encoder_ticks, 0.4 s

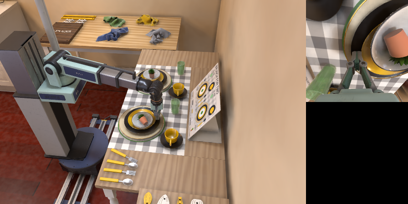R joints 14 87 94 94 0 -87 69, 680 -153 51, 0 0 -100, -99 -13 0, 0. Torso joints 599. Camera 855 -1214 1181, -13 72 -68, 99 14 -4
2204,3041,94,94,2049,1055,2828,0,599

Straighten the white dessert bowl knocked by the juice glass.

2205,3041,93,93,2048,1055,2827,0,599
